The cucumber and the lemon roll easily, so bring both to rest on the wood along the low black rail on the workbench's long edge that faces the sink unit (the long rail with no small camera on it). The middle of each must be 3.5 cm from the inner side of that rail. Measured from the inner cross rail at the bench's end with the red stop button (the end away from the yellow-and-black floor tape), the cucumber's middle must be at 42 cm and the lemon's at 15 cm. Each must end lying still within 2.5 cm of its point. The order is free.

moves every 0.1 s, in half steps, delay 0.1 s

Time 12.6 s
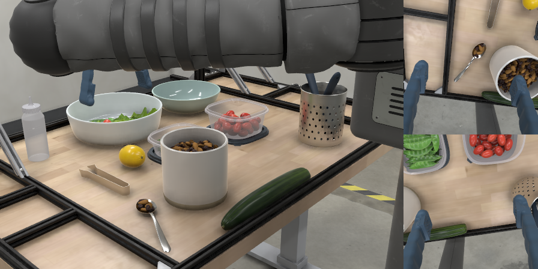C522 R531574557500600500569500572124e613521563 L457573481499600500569500573124e454527399

hold
R500500497500498500500
R503502494500496500500
R504506487500490500500
R507508479500484500495
R510512467500474500500
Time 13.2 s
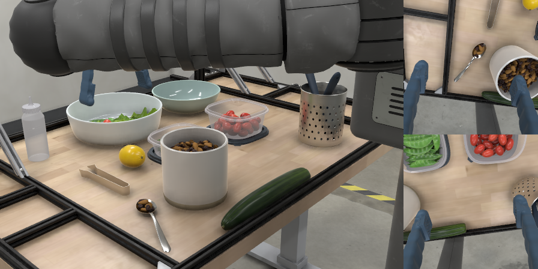C522 R531574556500600500567500574124e614521564 L457573481500600500569500573124e454527399

R514516455500466500497
R516520449500462500500
R515522447500460500497
R514522449500458500500
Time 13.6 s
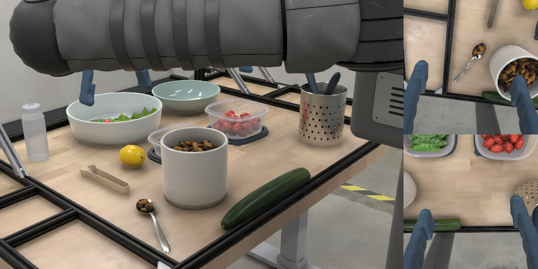C522 R532576551500600500556500583116e615523564 L457573481500600500569500573124e454527399

R514524449499458499497
R514524449499458499500
R515522447499458499497
R515522447500456500500e497530497
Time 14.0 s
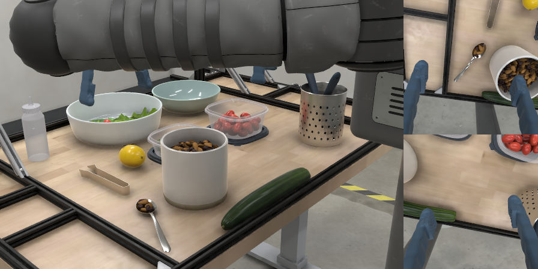C522 R535581541500600500532500595110e615527564 L457573481500600500569500573124e454527399

R515522447500456500497
R514524449500458500500
R511522452500458500497
R511522452500458500500
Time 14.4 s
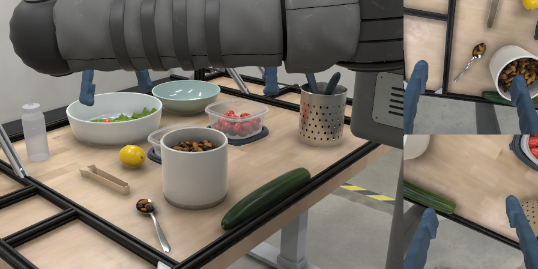C522 R538584532500600500507500600104e615531563 L457573481500600500569500573124e454527399

R509520450499458499497
R512522448499458499500
R512522448499458499497
R515522447500456500500
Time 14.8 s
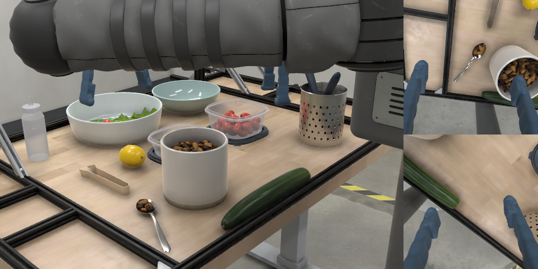C522 R539588525500600500485500599098e613535562 L457573481500600500569500573124e454527399

R514520449500456500497e489532492
R514520449500458500500
R514522449500458500497
R514522449500458500500
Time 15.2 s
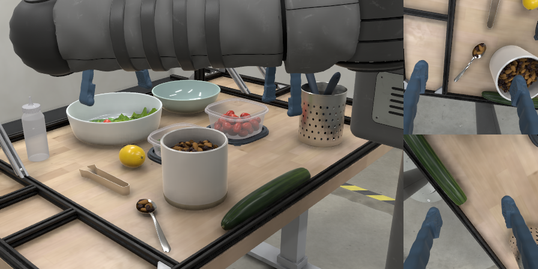C522 R542591516500600500460500592092e611540561 L457573481500600500569500573124e454527399

R511522449500458500500
R509518453500462500500
R508516460500468500500
R510512470499476499500
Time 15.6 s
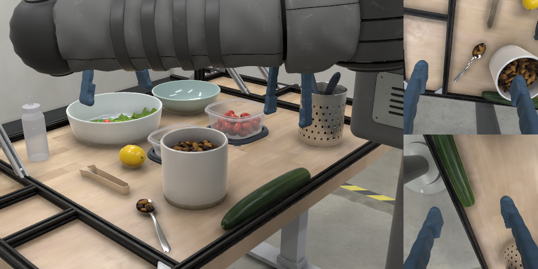C522 R544595506500600501437499578089e607544559 L457573481500600500569500573124e454527399

R507508479499484499503
R504506487499490499503
R503502494500494500503
R501502499500498500496e503510497
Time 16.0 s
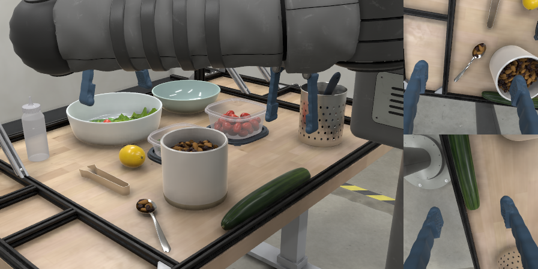C522 R545597502500600500428500570091e605546558 L457573481500600500569500573124e454527399

hold
hold
hold
hold
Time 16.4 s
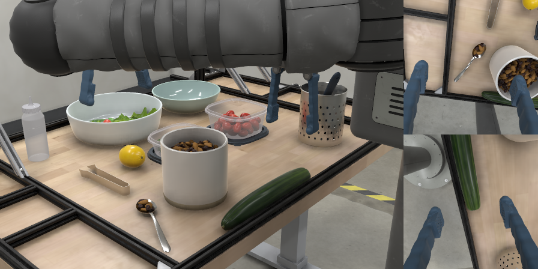C522 R546597502500600500428500569087e606547558 L457573481500600500569500573124e454527399

hold
R497504497500500500503
R493512493499500499494
R487526485496500496500
R480538478494500494485
R471552469491500492500
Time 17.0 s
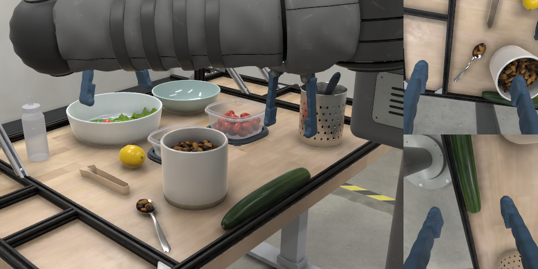C522 R544600500501600499428502569081e605549557 L457573481500600500569500573124e454527399

R464562465490500490493
R460568461489500489500e460560461
R460568461490500490496
R463562464491500492500
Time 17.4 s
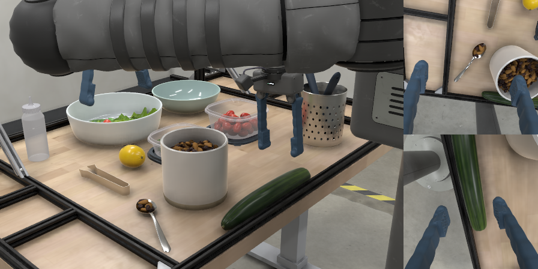C522 R538610494508599493428511569064e598556552 L457573481499600500569501573124e454527399

R467552468493500493500
R476536476
R484522485496500499500
R494510492497500500500
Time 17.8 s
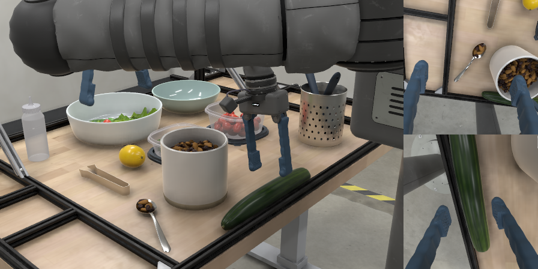C522 R533618489512599489429516568064e592563546 L457573481499600500569500573124e454527399

R497504497497500500503
R500500500500500500503
R500500500500500500503
R500500500500500500503
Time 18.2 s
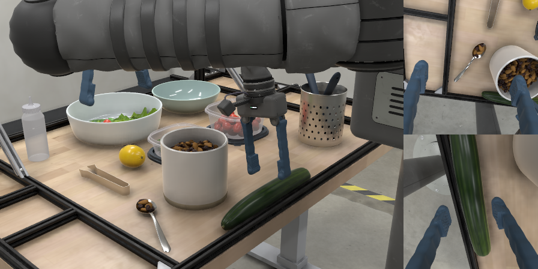C522 R532619489513598488429517568064e592565545 L457573481500600500569500573124e454527399

R500500500500500500496
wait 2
R500504500500500500505
R501510501
R500520500
